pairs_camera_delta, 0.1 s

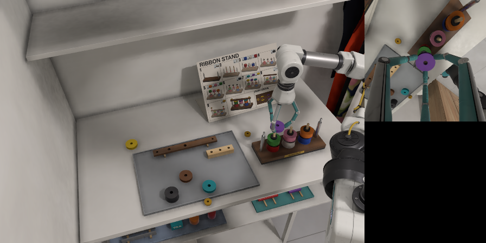R 387 16 1321, 6 71 70, 45 61 -65, 48, tips 0 -30 198, 26 16 199, -27 16 199. Base. Camera 1133, -7 -71 -70

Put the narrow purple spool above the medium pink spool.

position x=+42 y=+4 z=-2 rotation rx=-0.4 ry=+0.6 rz=+0.0 grip=-15 thumb thumb_x=+0 thumb_y=+16 thumb_z=-4 index index_x=-24 index_y=-13 index_z=-8 middle middle_x=+24 middle_y=-14 middle_z=-8 | base forward=+0 left=+0 turn_left=+0.0
